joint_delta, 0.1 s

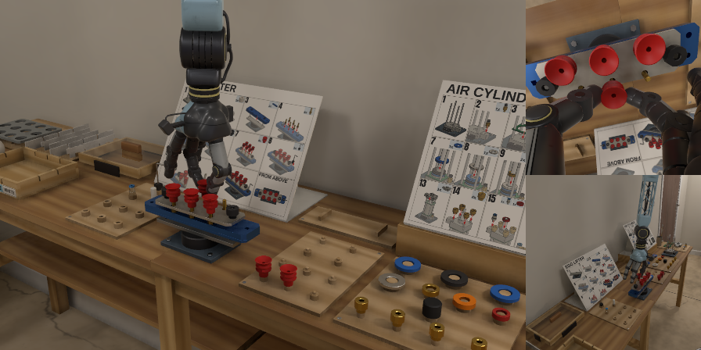R joints 7 70 6 106 -38 5 -38, 629 -4 919, 2 5 -100, 33 94 5, 23, tips 0 -24 175, 30 96 176, 0 22 177, -30 95 176. Torso joints 874. Base. Camera -279 -722 1381, 79 50 -36, 53 -85 -1

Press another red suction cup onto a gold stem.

R498502498500500498501485t500524490i500500500m500462482r500500500 B500500500
